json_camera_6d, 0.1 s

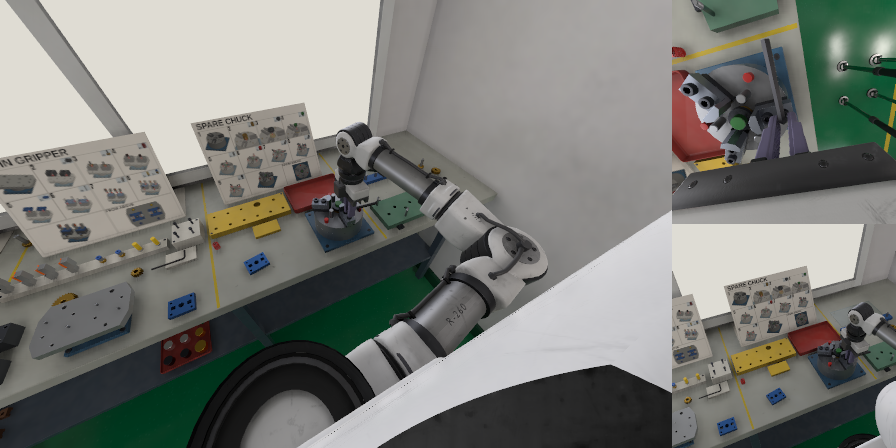R 41 -40 671, 0 66 75, 43 68 -60, 12. Base. Head -26 49. Camera 1467, 0 -66 -75
{"arm": {"position": [0.041, -0.040, 0.671], "rotation": [0.905, -0.319, 0.282, 0.425, 0.678, -0.599], "gripper": 0.012}, "base": [0.000, 0.000, 0.000], "head": [-0.450, 0.849]}

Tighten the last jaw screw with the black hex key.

{"arm": {"position": [0.042, -0.042, 0.670], "rotation": [0.905, -0.300, 0.302, 0.425, 0.681, -0.597], "gripper": 0.012}, "base": [0.000, 0.000, 0.000], "head": [-0.450, 0.849]}
